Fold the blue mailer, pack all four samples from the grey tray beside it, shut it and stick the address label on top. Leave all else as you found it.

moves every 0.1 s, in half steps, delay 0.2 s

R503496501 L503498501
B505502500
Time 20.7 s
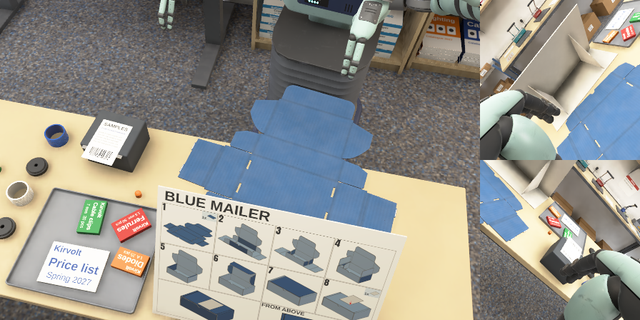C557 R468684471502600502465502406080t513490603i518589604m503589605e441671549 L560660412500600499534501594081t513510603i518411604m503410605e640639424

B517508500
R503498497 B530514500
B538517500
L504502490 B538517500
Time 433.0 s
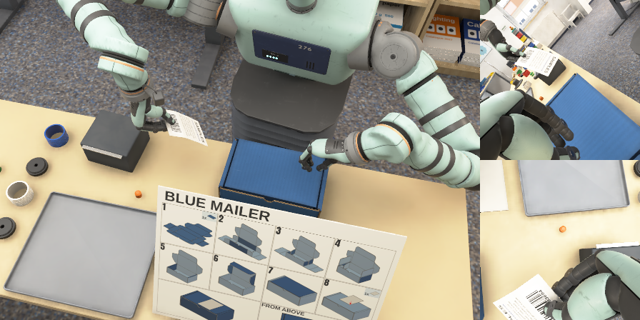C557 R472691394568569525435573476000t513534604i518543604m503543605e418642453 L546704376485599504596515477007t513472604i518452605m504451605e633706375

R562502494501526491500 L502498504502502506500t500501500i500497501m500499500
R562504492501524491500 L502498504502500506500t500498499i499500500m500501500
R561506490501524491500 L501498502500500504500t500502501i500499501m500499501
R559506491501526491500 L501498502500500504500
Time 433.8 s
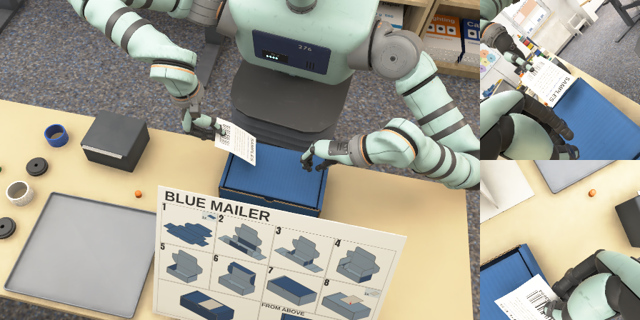C557 R499693387581559497441581502000t513534604i517543604m503543605e425638441 L546704377478597505595522477006t513470605i518451606m503451605e634710377

R541508494497512493500 L500498504501500502500
R539510495497510493500
R538512493500510494500e527488476 L501496502501500502500
R537514489500510494500e536478478
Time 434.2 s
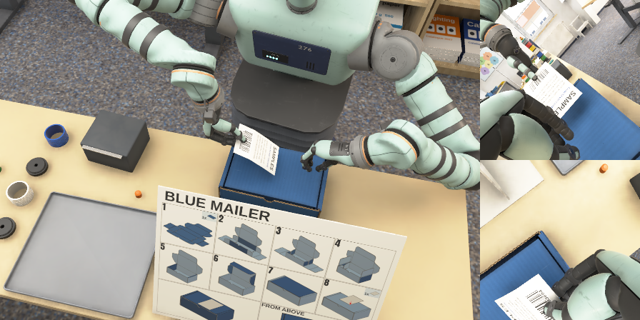C557 R509695384583554486447584509000t513534604i517543604m503543605e430636436 L546705377476597506594525477007t513471605i518451606m503451605e634712378

R537514489497510493500e537476480 L501498502499500503500
R531512491498510494500e534480482
R518506497498506496500 L500496504
hold
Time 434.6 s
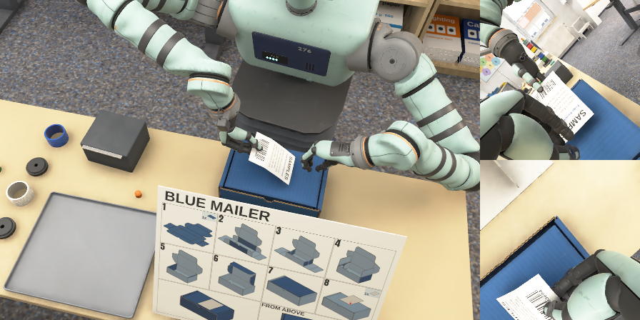C557 R518699381584549480452587512000t513534604i517543604m503543605e437632431 L546705377475597506594526477007t513471605i518451606m503451605e634713378

hold
hold
hold
hold
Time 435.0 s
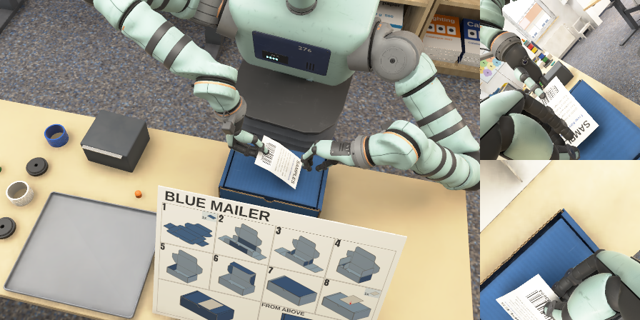C557 R520700380585548477454588513000t513534604i517543604m503543605e439631430 L546705377474596506594526477007t513471605i518451606m503451605e634713379

hold
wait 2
R502504504 L494498502
R505510502500498500500 L490500502
R503512503500496500500e509502490 L488502503
